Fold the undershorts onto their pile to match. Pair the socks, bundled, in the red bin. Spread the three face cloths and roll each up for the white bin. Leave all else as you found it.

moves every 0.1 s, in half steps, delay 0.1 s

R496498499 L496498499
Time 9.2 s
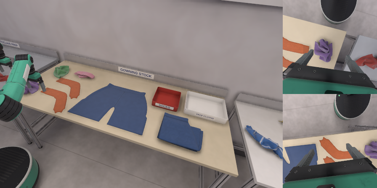C538 R337664460500600500404500526110e361623371 L250671516500600499403500526110e158627527

B500499500
B500495501
R499498497 B499490502
B499484502
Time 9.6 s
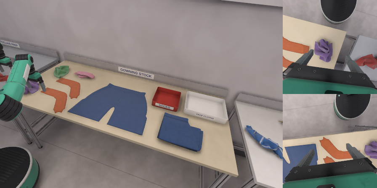C538 R337664460500600499403500526110e362622371 L250671516500600499403500526110e159627527

L501498496 B499479502
B499474504
B499469505
B498464505
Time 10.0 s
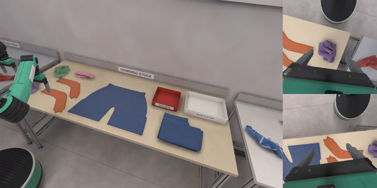C538 R347664458500600499403500525110e371623369 L259671513500600499403500525110e166627524

B498459505
B498455506
B498451507
B498447508
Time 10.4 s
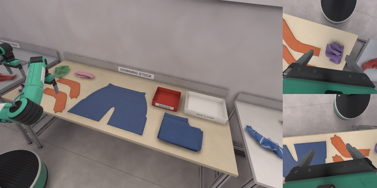C538 R363664455500600499403500524110e387623367 L274671508500600499403500523110e180627518

R499498497 B498443508
B497440508
B497437509
B497434509
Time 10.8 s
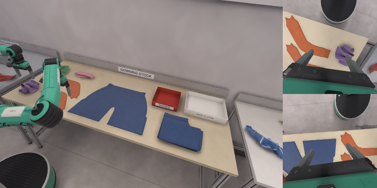C538 R385664451500600499402500521110e411623364 L295671503500600499402500521110e200627510

B497432509
B497429510
B497428510
B497426510
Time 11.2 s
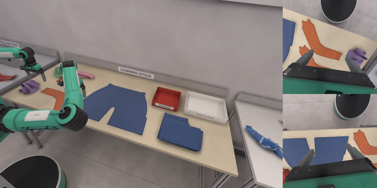C538 R411664447500600499402500518110e439623361 L320671496500600499402500518110e225627501

B497426510
B497425511
B497426511
B497426510
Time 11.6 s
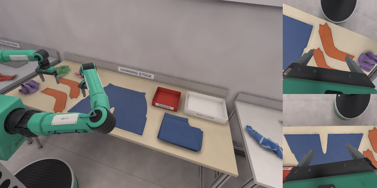C538 R440664444500600499401500515110e471623359 L348671490500600499401500515110e252627493

B497426510
B497426510
B497428510
B497430510
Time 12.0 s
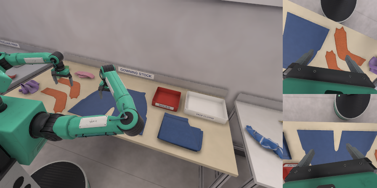C538 R469664442500600499401500512110e502623358 L375671485500600499401500512110e279627484

B497432510
B497434509
B497437508
B497440508
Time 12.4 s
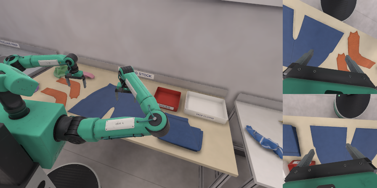C538 R495664441500600499400500510110e531622358 L400671481500600499400500509110e304627478

B498444508
B498447508
B498451507
B498455506
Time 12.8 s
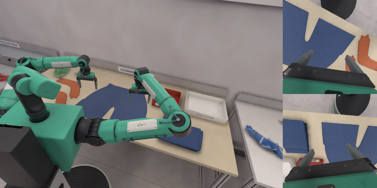C538 R517664440500600499400500507110e555622358 L421671479500600499400500507110e326627473

B498460505
B498465505
B498469505
B499474504
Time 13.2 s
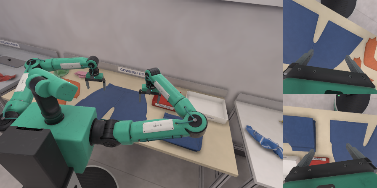C538 R532664440499600499400500506110e573622358 L435671477500600499400500505110e341627469

B499479503
B499484502
B499490501
B500495500
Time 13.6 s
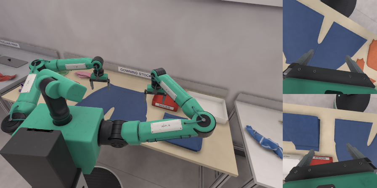C538 R540664440500600499400500505110e582622359 L443671476500600499400500505110e350627468

hold
hold
hold
hold
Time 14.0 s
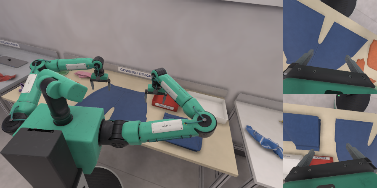C538 R540664440500600499400500505110e583622359 L443671476500600499400500505110e351627467

L459500491500504500493
L418504485500506500487
L400510482501508498500
L406516482500508500493
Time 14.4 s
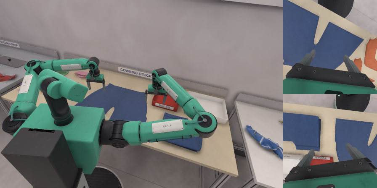C538 R540664440499600499400499505110e583623359 L433672474500600499400500508097e343628466

L416522484500508500500
L422526486502508501493e426518475
L425530489502508501500
L427532490500508500494
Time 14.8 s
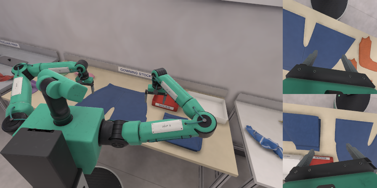C538 R540664440499600499400499505110e584623359 L415677471500600500401500514083e325632462

L434536493499508502500
L439538497499508502493
L448540502500506500500
L452544502500508500492
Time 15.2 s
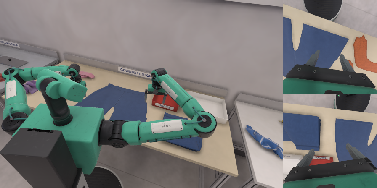C538 R540664440500600499400500505110e583623359 L402685471500600500402500520070e312638456

L458548504500508500500
L462556505500508500492e469524480
L466566506500508500500e473528481
L467574507502510501492
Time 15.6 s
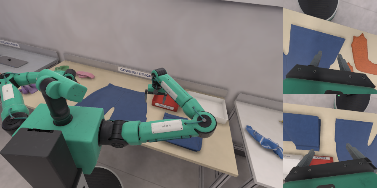C538 R540664440500600499400500505110e583623359 L393697472500600500403500525054e303645451

L473582505500510500500
L477582504500508500500
L487552501
L496518500
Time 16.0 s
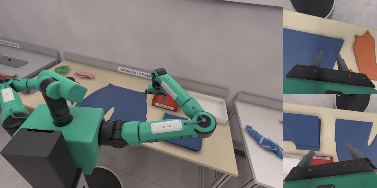C538 R540664440500600499400500505110e583623359 L388714473500600500405500532046e299654448

hold
L499498497
hold
hold
L499496497
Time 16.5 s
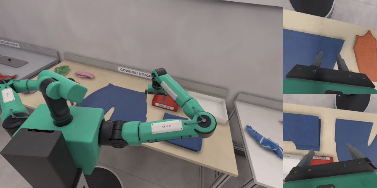C538 R540664440500600499400500505110e583623359 L388715473500600500405500532046e298655448

hold
L497498497
hold
hold
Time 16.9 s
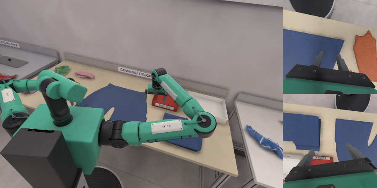C538 R540664440500600499400500505110e583623359 L388714473500600500405500531046e298655448

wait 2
R500500500
R502500501500502504500
R505502504502504507500
R508504507503506510500
R510506512501508513500
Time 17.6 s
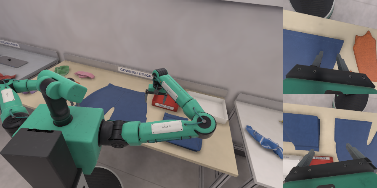C538 R541665441497600500400497506110e584625359 L387714473500600500405500531046e298655448

R513510516501508515500
R515512518502508518500
R515516523503510520500
R514520526502512524500e513564516
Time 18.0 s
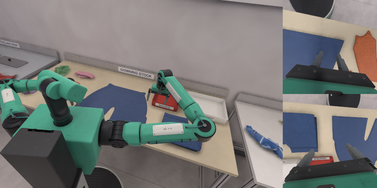C538 R544667445486599501402486512110e586634360 L387714473500600500405500531046e298655447

R512524530499512525500e512566519
R511530534498510527500e509574527
R507536539500510528500e505580532
R503538544500510530500e501584537
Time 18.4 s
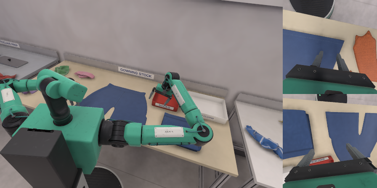C538 R547673452467594503408467520110e589648364 L388715473500600500405500532046e298654448

R495542547497508531500e496588545
R487546553495506532500e490590556
R477548562493504531500e484590567
R464550568493502531500e476586576
